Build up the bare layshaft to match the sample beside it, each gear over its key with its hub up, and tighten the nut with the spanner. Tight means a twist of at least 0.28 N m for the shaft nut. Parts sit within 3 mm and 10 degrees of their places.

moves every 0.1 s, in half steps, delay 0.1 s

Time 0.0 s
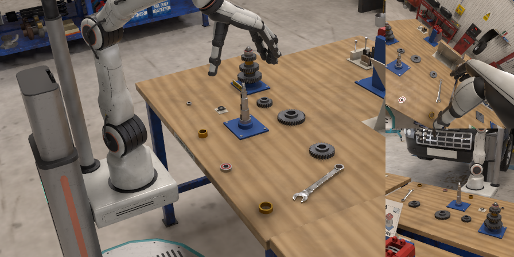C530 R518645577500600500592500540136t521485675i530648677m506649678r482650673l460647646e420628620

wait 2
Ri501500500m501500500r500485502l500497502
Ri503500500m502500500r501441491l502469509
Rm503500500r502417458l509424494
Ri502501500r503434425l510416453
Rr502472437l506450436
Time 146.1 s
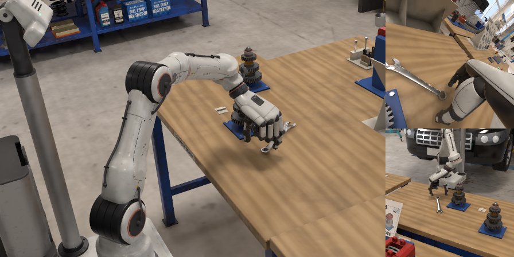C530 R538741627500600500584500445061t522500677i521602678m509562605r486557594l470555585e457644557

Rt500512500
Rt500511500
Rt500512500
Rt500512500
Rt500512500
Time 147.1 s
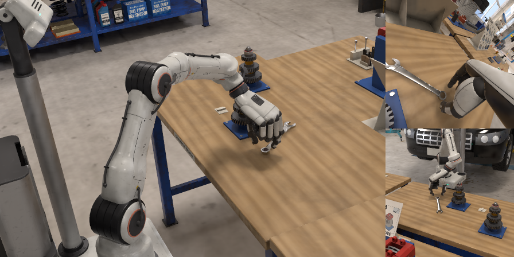C530 R538741627500600500584500445029t521529676i522597678m509561604r486557593l470555584e457644557

R497526503i500497500
R498520501t500506499i500493499m500500497r500500497l500501497
R497514500t500501500i500499500m500501500r499500500l500500499
R499512498i500503500m500500501r500500501l500500501
R500508497r500500502
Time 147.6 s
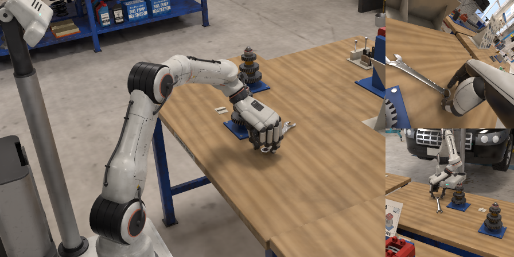C530 R538747628500600500584500445022t522535676i522595678m509562604r486557592l470556583e458646559

hold
Ri499503501
hold
Rt500502501i499501501
Rt500505500i500497500
R499502496i500496500
R499502496t500506500i500495500
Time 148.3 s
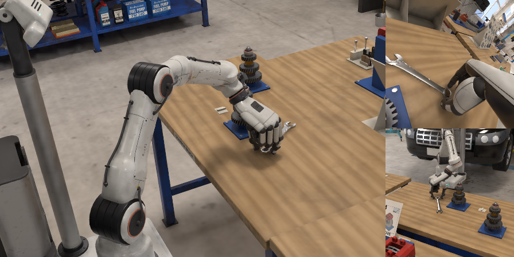C530 R538748628500600500584500445022t521536677i522596678m509561605r486557594l470556585e458646559

Rt500505500i500495500
Rt500504500i500494500
Rt500505500i500494500
Ri501493500
Rt500505500i501493500
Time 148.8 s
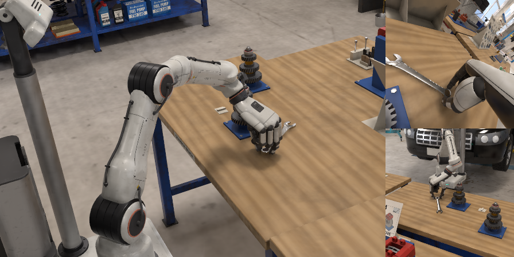C530 R538747628500600500584500445011t522543677i522591679m509561605r486557594l470556585e458646559

Rt500502499i500495499
Rt500506498i501492497m500500498r500500498l500500498
Rt501511497i502487496m500499495r500500496l501500496
R499498498t501514496i502486496r500500496
R497494497m500500495r500500496l501501496
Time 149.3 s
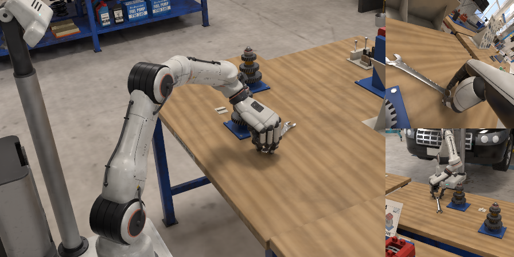C530 R538747628500600500583500445009t522544677i522588678m509561602r486557591l470556582e458646559

R493492492m500500495r500500496l501501496
R488492484500502500500r500501496
R480494475500506500500m500500496r500501496l500501497
R471494464500508500500m500500496r500501496l500501497
R463496458500510500500m500500496r500501496l500501497
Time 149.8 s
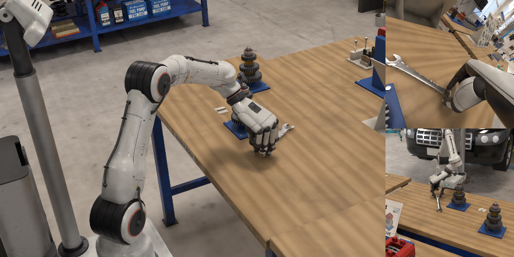C530 R535747624500600500582500443008t522545676i522588678m510561595r486558585l470557576e456644557

R458498452500512500500m500501496r499501497l500501497
R455498449498512501500
R457498447498512501500m500502498r499502498l500501498
R457498447498512501500
R457498447498512501500
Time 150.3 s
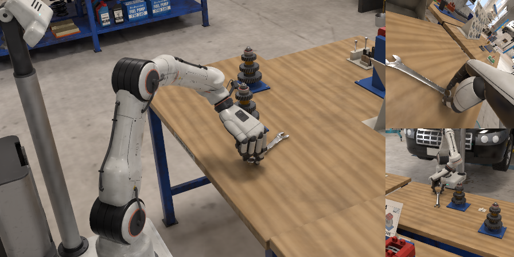C530 R524747611500600500575500434009t521545676i522588678m510563590r486559580l469559573e450638549

R458496449498512501500
R458496449498512501500
R455498449498512501500
R455498449498512501500
R457498447498512501500
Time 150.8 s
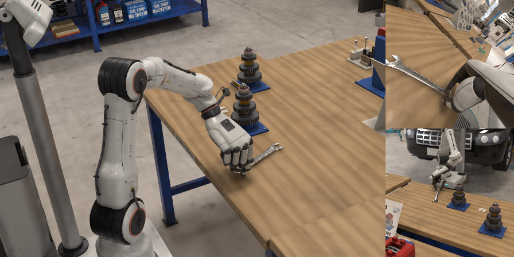C530 R511746598500600500568500426010t521545676i522588678m510564590r486560580l469559572e444633539

R458498449498512501500
R457498447498512501500
R458498449500512503500
R462498453500510503500
R469498461498508501500
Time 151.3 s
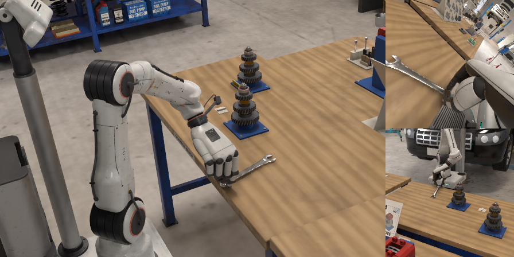C530 R500746584500600501559501419010t521545676i522588678m510564590r486560580l469559572e438629528

R475500469498508501500
R483500478498506501500
R491500487
hold
hold
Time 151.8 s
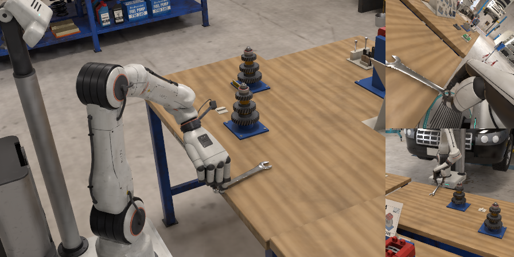C530 R495746578500600501555501417010t521545676i522588678m510564590r486560580l469559572e435628523

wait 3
R500498500
hold
hold
R502500499
hold
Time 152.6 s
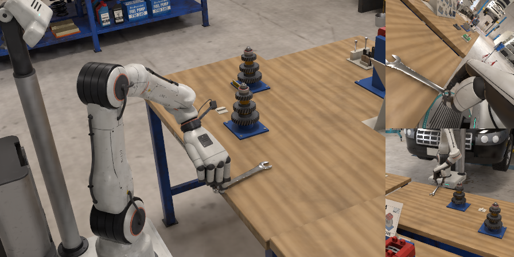C530 R495746578499600500555500417010t521545676i522588678m510564590r486560580l469559572e435628523

hold
R500502500
R500508500
hold
R500502497
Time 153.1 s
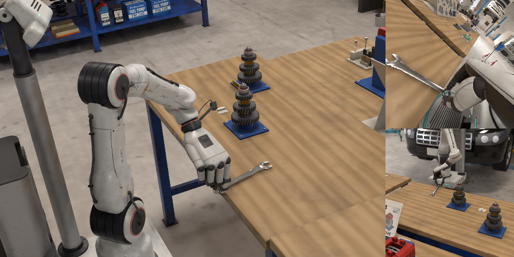C530 R495748579499600500555500417010t521545676i522588678m510564590r486560580l469559572e436629524

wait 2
Rt502510498i502489497m500500499r500501499
Rt501504499i501496499
Rt500499500i500501500m500500501r500499500
Rm500500501r500499500
Rt500499500i500502500
Rt500498500i499502500
Rt500495500i499506500m500500501r500500502l500499501
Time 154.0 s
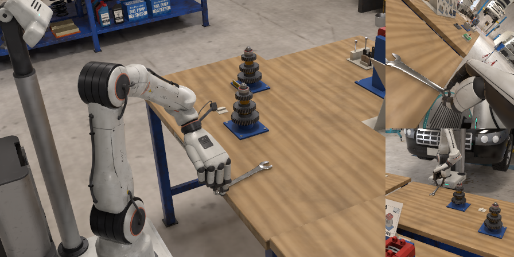C530 R495748578499600500555500417013t521542677i522590679m510564590r486559580l469559572e436629524

Rt500493500i499506500m499501505r500497504l500498505
Rt500496500i500504499m499500507r500498508l501496506
Rm499500507r500499506l501498507
Rm500498508r500500504l501499504
Rr500500503l501500502
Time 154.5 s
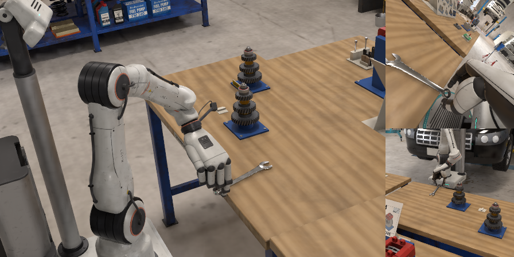C530 R495748578499600500555500417022t521536677i522597678m509563598r486557588l469556580e436629524

R502502499m500499505r500500503l501500503
R502506499m500500503r500500503
R500510497m500500503r500500503l500500503
Rr500500503
hold
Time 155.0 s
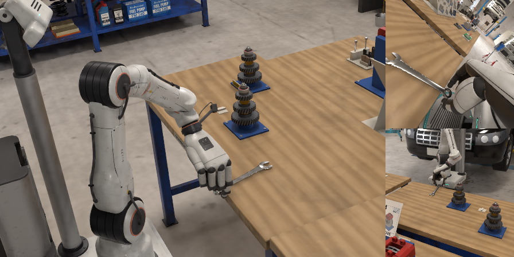C530 R495750578499600500555500417021t521536677i522597678m509561605r486557592l470555584e436629525

hold
R499502498t500505500i500496500
hold
R499502498t500505500i500496500
Rt500504500i500496500
Rt500504500i500496500
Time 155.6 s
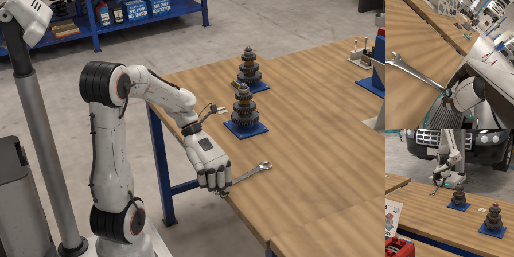C530 R495750578499600500555500417014t521541677i522593678m509561605r486557594l470555584e436629525

Rt500504500i500496500
Rt500499500i500495500
Rt500503499i500497499
Rt501508498i501493498m500500497r500500497l500501498
Rt501514497i501490497m500499495r500500496l501501496
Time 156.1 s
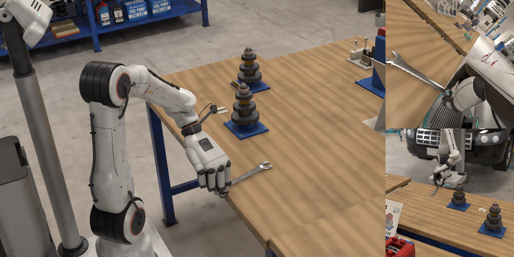C530 R495750578499600500555500417010t521544677i522589678m509561605r486557594l470555584e436629525

R502496499t501513497r500500496
R502482499t501513497i502488497m500500495r500500496l501501496
R502464499m500500495r500500496l500501497
R502454499m500500495r500501496l500501497
R504452502m500500496r500501496l500501497
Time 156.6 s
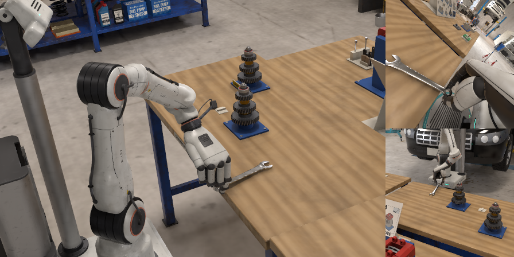C530 R495745578499600500556500417008t521546677i522589678m509561597r486557587l470557578e435628523

R507450505m500500496r500501496l500501497
R510450505m500500496r500501496l500501497
R512452505
R514454507m500501497r499502498l500501498
R516454510
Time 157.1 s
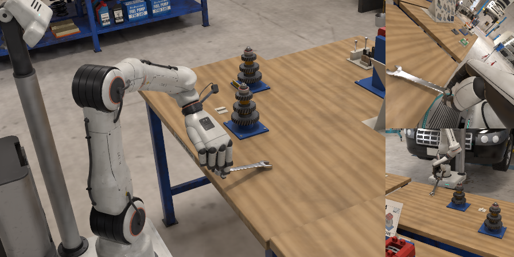C530 R497732580499600500555501417008t521546677i522589678m510561591r486559581l469559574e433628519

R518454511m500502498r499502498
R518458511
R519460510
R516468510
R511478506
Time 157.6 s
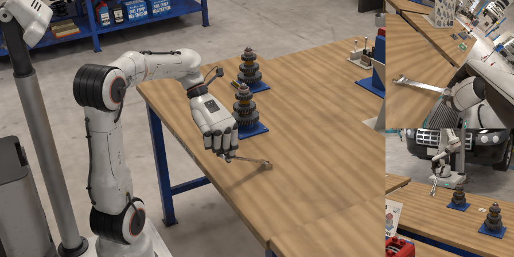C530 R502720583499600500555501417009t521546677i522589678m510563589r485561580l469560573e434628520

R507488502
hold
hold
hold
R507484505
R518470511
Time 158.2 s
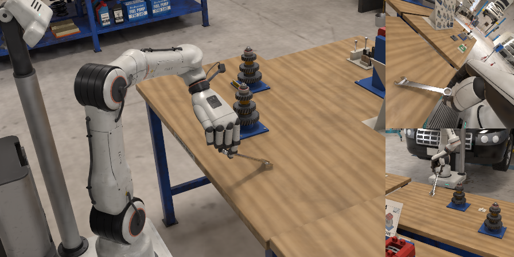C530 R503718584499600500555500417009t521546677i522589678m510563589r485561580l469560573e434628520

R527462516
R533460519
R535460522
R537462524
R538464525
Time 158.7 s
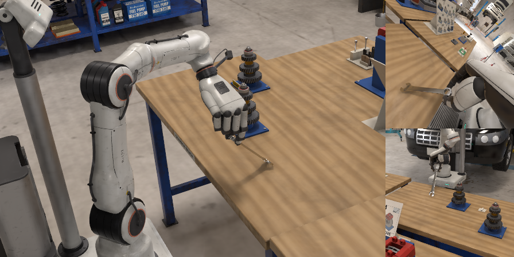C530 R511709589499600500555500417009t521546677i522589678m510563589r485561580l469560573e438629525

R539466524
R541468525
R541470525
R542472527
R546476529
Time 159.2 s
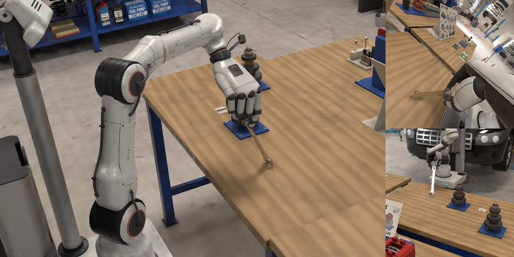C530 R522700597499600500555500417009t521546677i522589678m510563589r485561580l469560573e444632535

R545480527
R545482527
R543484528
R541486525
R531490518
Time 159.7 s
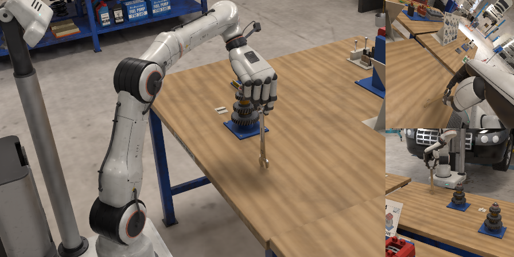C530 R534695605499600499555500417007t521547677i522588678m510563589r485561580l469560573e453637546

R520494511
R510496505t501512497i501488497
hold
hold
R499496498502500499500
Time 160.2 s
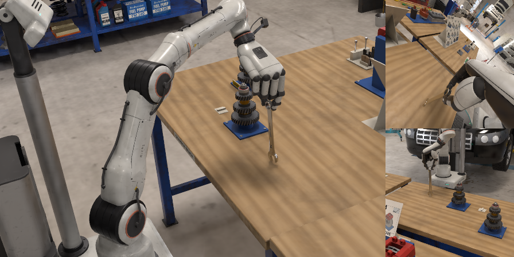C530 R540694608499600500555500417006t522548677i522588678m510563589r485561580l469560573e457641550

R500496494
R503496482
R507496465500498500500
R512496450500496500500
R515496439502496499500
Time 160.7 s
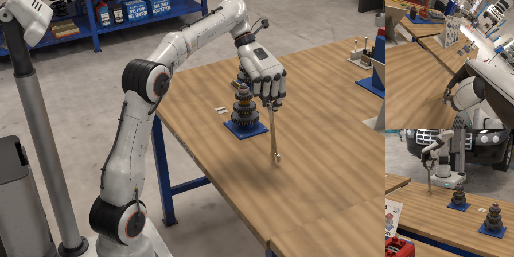C530 R541694605499600500556500417006t522548677i522588678m510563589r485561580l469560573e456639547

R516496433502494499500
R515496429500494500500
R515496429499496498500
R513496430499496498500
R513496430500494500500
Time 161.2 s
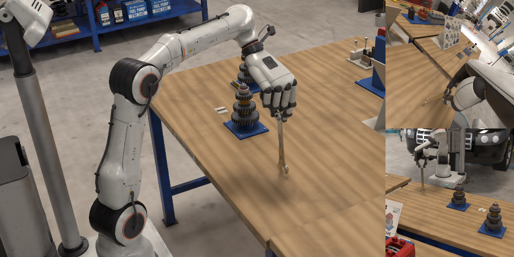C530 R545694588500600501560501420006t522548677i522588678m510563589r485561580l469560573e451633535

R515496429
R516496430499496498500
R516496430499494498500
R514496434
R512496441499496498500
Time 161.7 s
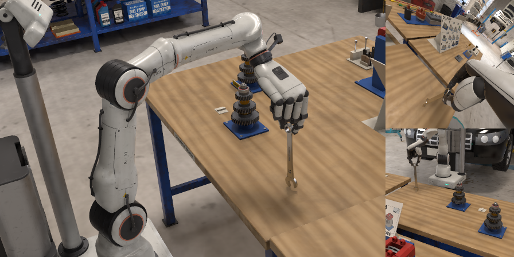C530 R550694569499600501564501423006t522548677i522588678m510563589r485561580l469560573e445630525

R510498454
R508500464499498498500
R504504480
R501506492
R500508497
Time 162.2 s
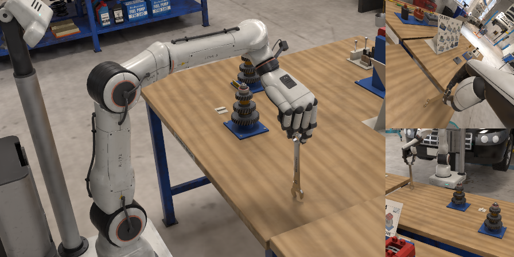C530 R552694558500600501566501425006t522548677i522588678m510563589r485561580l469560573e442629520

R499506498
hold
hold
R499502498
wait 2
R503504503
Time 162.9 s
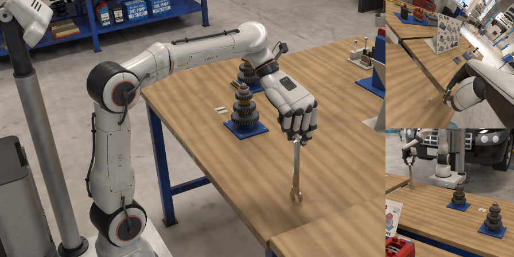C530 R552695557500600500566500425006t521548677i522588678m510563589r485561580l469560573e441629520

R508504506
R516506515t501511497i502487496
R525508523
R532510528
R535512531
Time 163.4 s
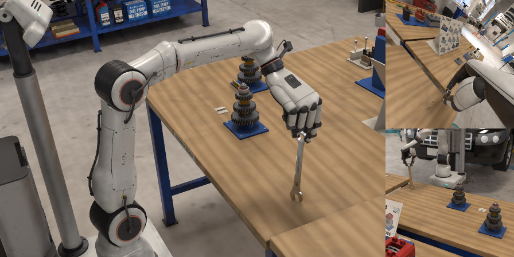C530 R557696562500600500566500425006t521548677i522587678m510563589r485561580l469560573e446630523

R535512531500500500500
R533514532
R535516531
R532516528
R525514523
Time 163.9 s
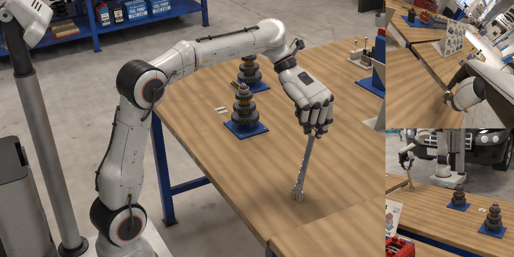C530 R567699570499600500566500425004t522549676i522586677m510563589r485561580l469560573e456634531

R516510515
R508506506
hold
R499500498
hold
R500502500
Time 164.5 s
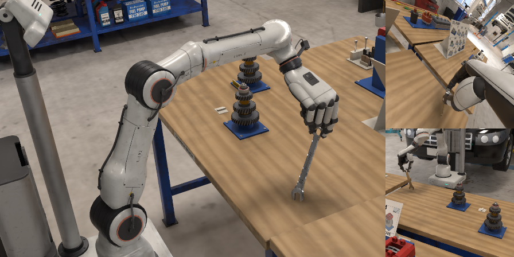C530 R570701573500600500566500425004t522549676i522586677m510563589r485561580l469560573e461636534

R509508508
R521514518
R531524526
R535530531
R535536531
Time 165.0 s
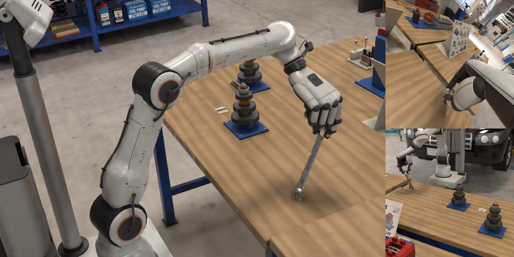C530 R575705577499600500566500425004t522549676i522586677m510563589r485561580l469560573e466639538

R532538531
R531540529
R531544526
R530548525
R527550522
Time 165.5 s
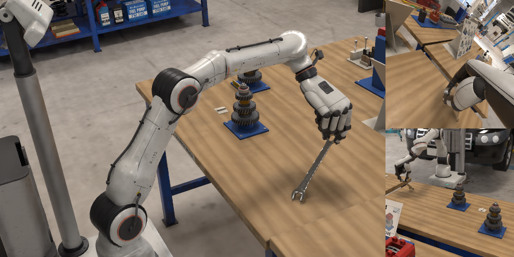C530 R584716586499600499566500425004t522549676i522586677m510563589r485561580l469560573e476648546

R523550520
R521550518
R519550515
R516548512
R511536509
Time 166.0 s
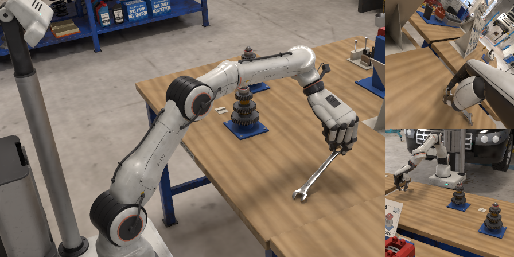C530 R591731592499600499566500425004t522549676i522586677m510563589r485561580l469560573e483657552

R507528505
R504520502
R503518500
R500516500
R500516500
